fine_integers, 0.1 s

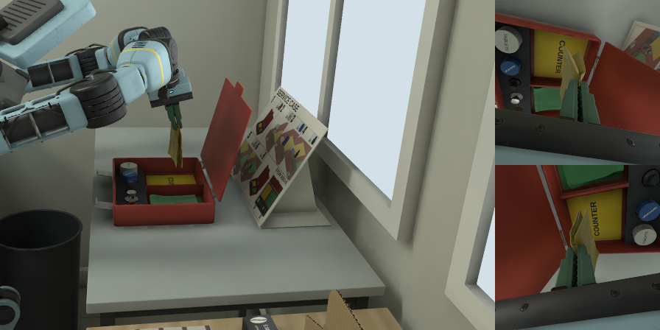R 598 15 1039, 24 15 -96, -97 2 -24, 3. L 599 101 1040, 23 -16 -96, 97 -3 24, 3. Base. Camera 363 -1547 1533, 25 90 -36, 97 -25 7
59823,1542,103886,-20181,20261,-985,346,59884,10075,103954,20679,19764,871,300,0,0,0

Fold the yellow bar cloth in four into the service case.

59920,1427,103531,-20107,20172,-1099,170,59978,9965,103649,20597,19666,1010,104,8,1,1
